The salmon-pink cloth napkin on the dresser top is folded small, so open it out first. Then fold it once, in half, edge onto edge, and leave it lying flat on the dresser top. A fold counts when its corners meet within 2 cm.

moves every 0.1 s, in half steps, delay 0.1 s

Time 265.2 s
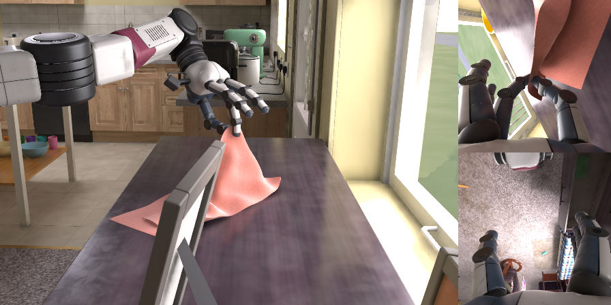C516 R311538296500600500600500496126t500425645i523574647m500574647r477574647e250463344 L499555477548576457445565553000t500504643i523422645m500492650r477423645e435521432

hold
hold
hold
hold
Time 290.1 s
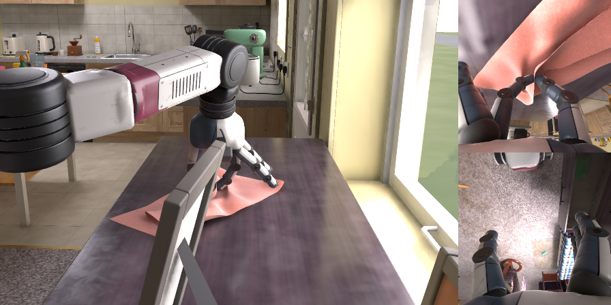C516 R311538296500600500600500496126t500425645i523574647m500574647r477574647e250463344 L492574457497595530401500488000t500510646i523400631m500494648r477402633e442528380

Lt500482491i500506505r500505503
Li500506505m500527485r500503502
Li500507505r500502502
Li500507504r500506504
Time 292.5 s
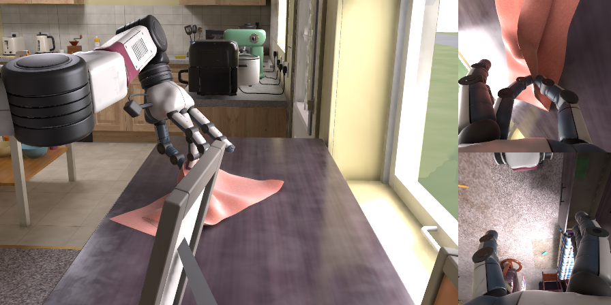C516 R311538296500600500600500496126t500425645i523574647m500574647r477574647e250463344 L479566461536590476428543555000t500509646i523423645m500495648r477413641e444526397

L485518507482510481500
L488518508486506486500
Re502500499 L490516506487506488500e496486527
L490516503486506486500e494478526
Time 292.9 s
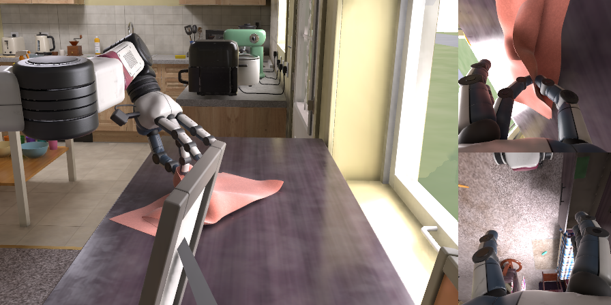C516 R311538296500600500600500496126t500425645i523574647m500574647r477574647e250463344 L476570462545581462439559553000t500509646i523423645m500495648r477413641e443527405

L490514503486506483500e493474532
L490516503486504486500e493480529
L493514504489504491500e494486524
L496508501495502494500
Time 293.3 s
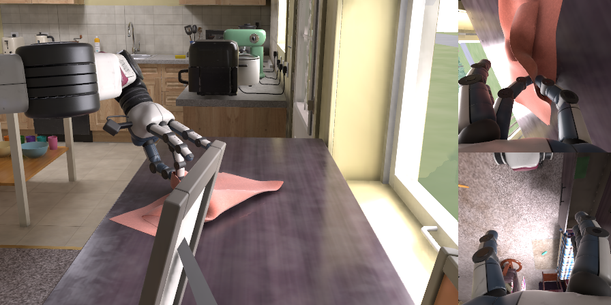C516 R311538296500600500600500496126t500425645i523574647m500574647r477574647e250463344 L474572463551572453447570549000t500509646i523423645m500495648r477413641e442522411

L498502501497500497500
L500500500
hold
hold
hold
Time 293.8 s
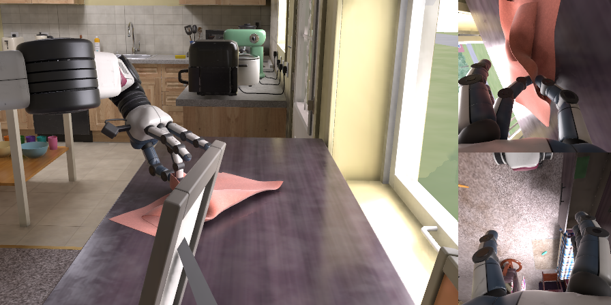C516 R311538296500600500600500496126t500425645i523574647m500574647r477574647e250463344 L474573463552570451449572548000t500509646i523423645m500495648r477413641e442522413

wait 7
Lt500490494i500494497m500517490r500496497
L502498499t500505498i500484491m500497496r500492494
Lt500516499i500484491m500481498r500486489
L502496499t500519500i500487491m500479499
Li500488491m500481501
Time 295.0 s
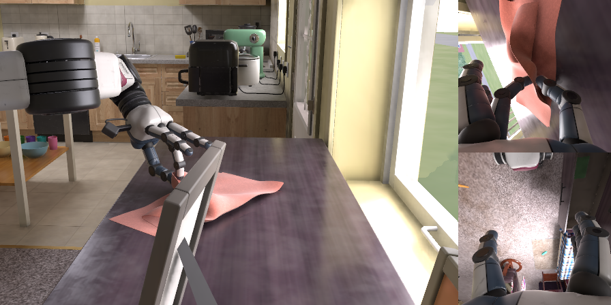C516 R311538296500600500600500496126t500425645i523574647m500574647r477574647e250463344 L474573463552570451449572548005t500513644i523410639m500491645r477409638e442522413

L502498499t500508500i500491493m500491501r500493494
L502498499t500503500m500498500r500496496
Li500497498r500496496
Lr500496497
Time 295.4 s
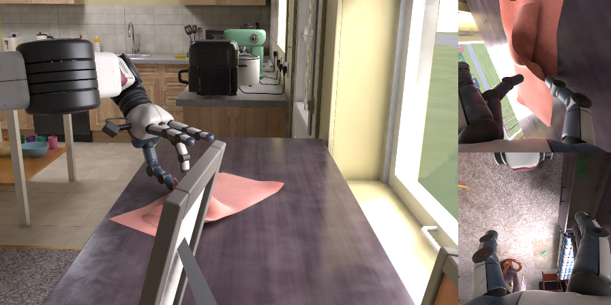C516 R311538296500600500600500496126t500425645i523574647m500574647r477574647e250463344 L474572463552570451449572548036t500528645i523399630m500474646r477400632e442522412

hold
hold
L495498504r500499499
L490494506e498488510
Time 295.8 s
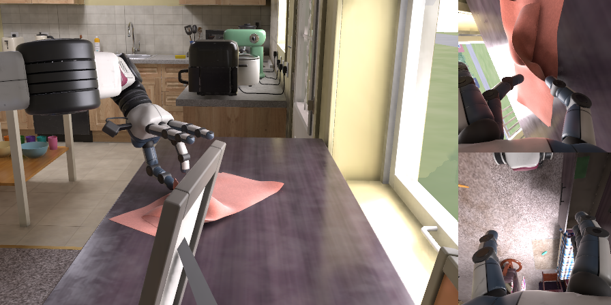C516 R311538296500600500600500496126t500425645i523574647m500574647r477574647e250463344 L474572463552570451449572548036t500528645i523397629m500474646r477398629e442522412

L485492510e496480514
L482490513e495478512
L481484511503498503500e496482508
L478474508504496507500e499482496
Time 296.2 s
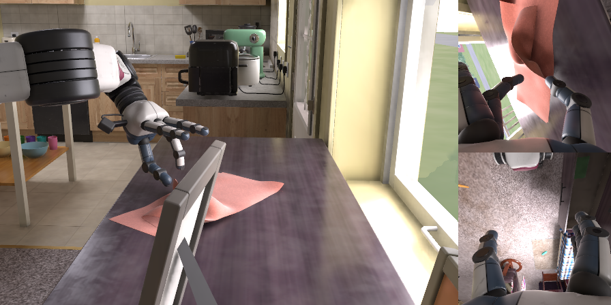C516 R311538296500600500600500496126t500425645i523574647m500574647r477574647e250463344 L471571465552570451449572548036t500528645i523397629m500474646r477397629e441518414

L482462497507490515500e504482471
L486454486512486521500e507484450
L490458479514486522500e509496445
L496472480510488518500e507504455
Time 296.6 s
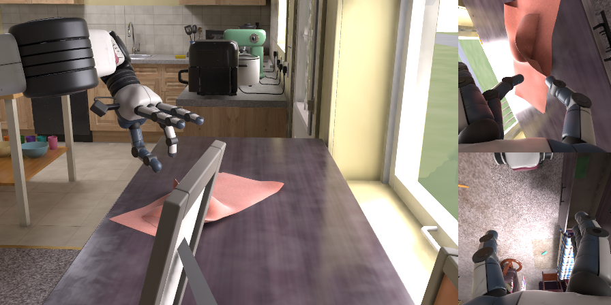C516 R311538296500600500600500496126t500425645i523574647m500574647r477574647e250463344 L467563465549577459439564548036t500528645i523397629m500474646r477397629e442515409

L500484484507490515500e504504465
L501488486506492513500e504510471
L503486485506492513500e502504472
L503486485506490513500e501496470
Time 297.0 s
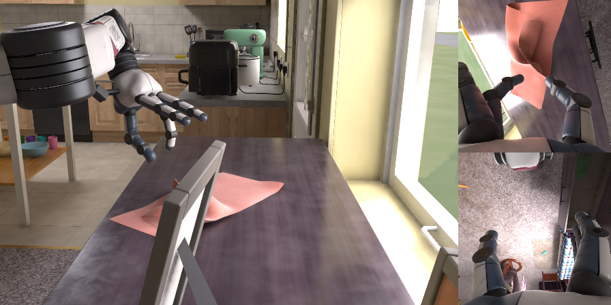C516 R311538296500600500600500496126t500425645i523574647m500574647r477574647e250463344 L467559461542585468428552546036t500528645i523397629m500474646r477397629e443517400

L503486479509486516500e495462454
L509490464511484522500e485424429
L514496449515482530500e477422414
L519500439517478535500e475444411
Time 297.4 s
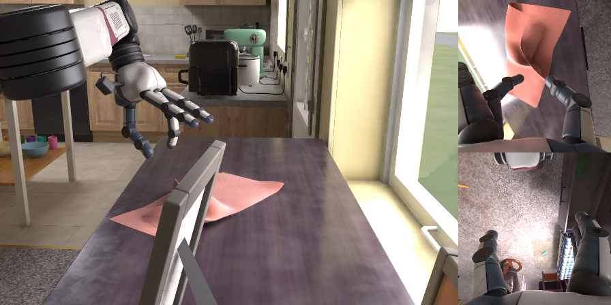C516 R311538297500600500600500496126t500425645i523574647m500574647r477574647e250463344 L467557457533592478418540541036t500528645i523397629m500474646r477398629e442509390

L522502437518474537500
L522504442517476533500
L517504452513482528500
L514504464510486521500
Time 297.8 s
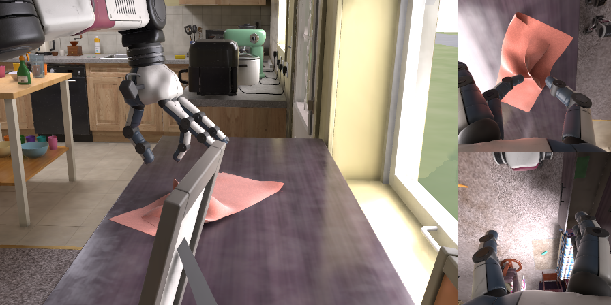C516 R311538296500600500600500496126t500425645i523574647m500574647r477574647e250463344 L471557444512599494405513529036t500528645i523397629m500474646r477398629e436500373

L512502474506488516500
L507500486
L500500494
L499500498500500500500
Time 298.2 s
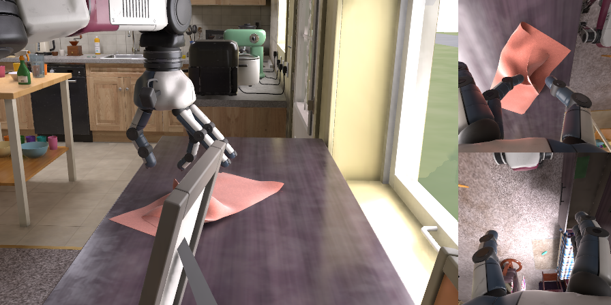C516 R311538296500600500600500496126t500425645i523574647m500574647r477574647e250463344 L473558439500600500402500522036t500528645i523397629m500474646r477398629e435500369

hold
hold
L502508499509502498500t500497500m500503500e490484488
L499514496517502496500t500498500e480472473
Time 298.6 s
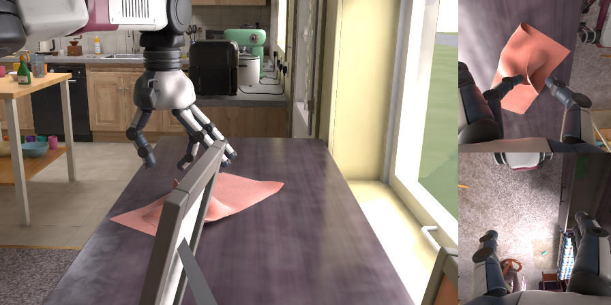C516 R311538296500600500600500496126t500425645i523574647m500574647r477574647e250463344 L473558438500600500402500522036t500528645i523397629m500474646r477398629e435500369

L499520490525502495500t500493498i500502502m500510497r500504503e472470458
L501524489530504493500t500499500i500500499m500502500r500500499e469476451
L502528490533504493500t500493499i500502501m500509498r500502502e466482447
L499526490533504493500t500500501i500499499m500497502r500497498e469488451
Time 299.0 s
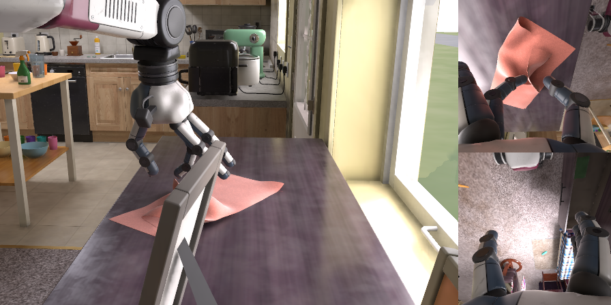C516 R311538296500600500600500496126t500425645i523574647m500574647r477574647e250463344 L473562437504599516403500523026t500524644i523398630m500481645r477400631e430494361

L499522490529504494500t500496499i500498498m500504499r500500501e472488461
L499520493523504493500t500502501m500496502r500499499e477488472
L500516494517502496500i500496496m500497501e483492480
L502510496513500497500i500497497e488496486
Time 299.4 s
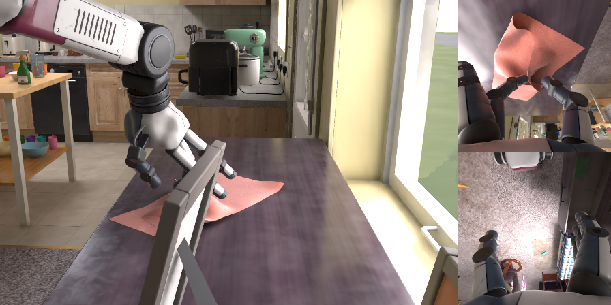C516 R311539296500600500600500496126t500425645i523574647m500574647r477574647e250463344 L473567436510593535404500526022t500521644i523401633m500482645r477398630e424492353

L500506497i500497498
hold
Li500496496
hold
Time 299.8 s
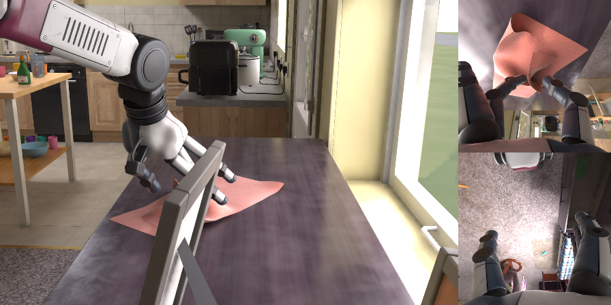C516 R311538296500600500600500496126t500425645i523574647m500574647r477574647e250463344 L473569436511591541404500526027t500523645i523400632m500479647r477397629e422491351

hold
L503508503
L504514507
L502518509
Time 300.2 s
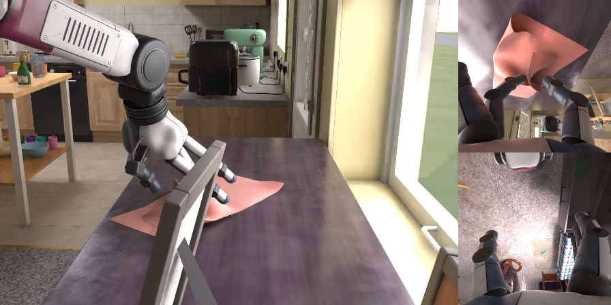C516 R311538296500600500600500496126t500425645i523574647m500574647r477574647e250463344 L474569436511591541404500526027t500523645i523397629m500479647r477397629e423491351

L502520509e507494515
L502518509e507490518
L504516507e506490516
L502512506
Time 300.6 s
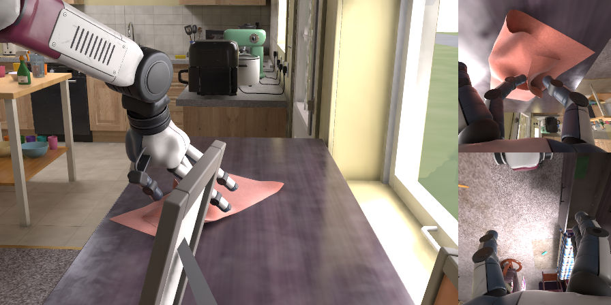C516 R311538296500600500600500496126t500425645i523574647m500574647r477574647e250463344 L474573438511591541404500526027t500523645i523397629m500479647r477397629e424491354

hold
L500502500
hold
hold
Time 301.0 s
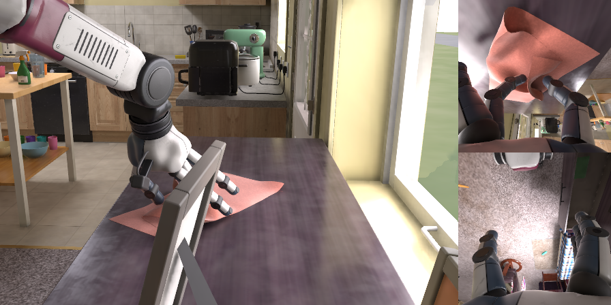C516 R311538296500600500600500496126t500425645i523574647m500574647r477574647e250463344 L474575438511591541404500526027t500523645i523397629m500479647r477397629e425490356

L503500500t500496500m500504500
Lt500495500m500505500
L504500499t500495500m500505500
L504500499t500495500m500505500
L504500499t500495500m500505500
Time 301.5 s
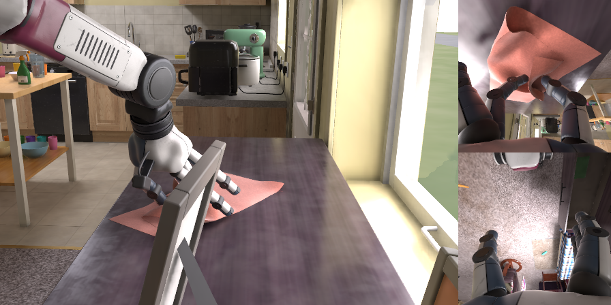C516 R311538296500600500600500496126t500425645i523574647m500574647r477574647e250463344 L475575438511591541404500526019t500520645i523397629m500483647r477397629e425490356

L504500499t500495500m500505500
L504500499t500495500m500505500
L504500499t500495500m500505500
L504500499t500495500m500505500
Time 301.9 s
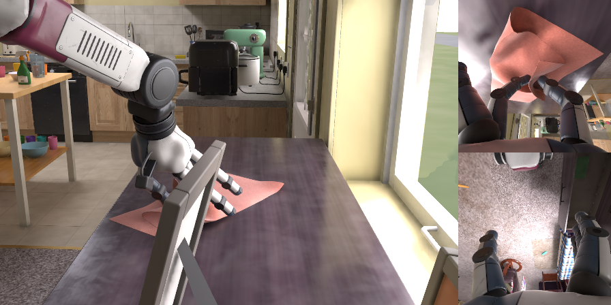C516 R311538296500600500600500496126t500425645i523574647m500574647r477574647e250463344 L476575438511591541404500526009t500514645i523397629m500488647r477397629e425491356

L504500499t500495500m500505500
Lt500495500m500505500
Lt500495500m500506500
Lt500494499m500507499
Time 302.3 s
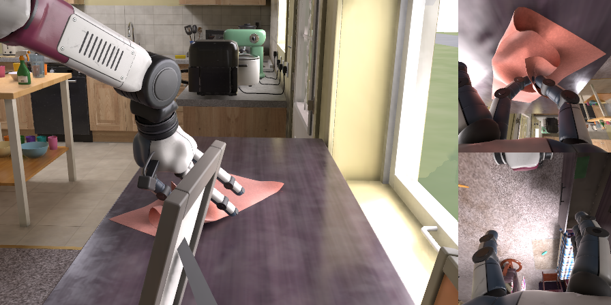C516 R311538296500600500600500496126t500425645i523574647m500574647r477574647e250463344 L477575438511591541404500526000t500510645i523397629m500492647r477397629e426491356

Lt500493499m500508499
Lt500491496i500502502m500512494r500501501
Lt500485493i500504504m500521489r500506505
Lt500480490i500506505m500528484
Li500506505r500506505
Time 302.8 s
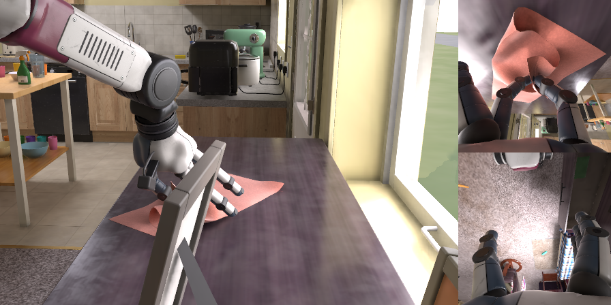C516 R311538296500600500600500496126t500425645i523574647m500574647r477574647e250463344 L477575438511591541404500526000t500509646i523399631m500493648r477400632e426491356

Li500506505r500506505
Li500506505r500506505
Li500507505r500507505
hold
